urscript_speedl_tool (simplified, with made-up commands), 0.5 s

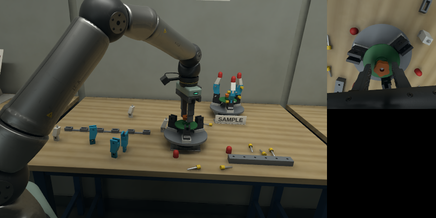R 95 349 814, 2 100 1, -35 -1 93, 41. Base. Camera 465, 1 37 93, 100 -3 0

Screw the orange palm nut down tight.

speedl(in_tool([0.000, 0.000, 0.000, 0.00, 0.04, -0.04]), a=5)
rq_move(254)
set_base([0.000, 0.000, 0.000])
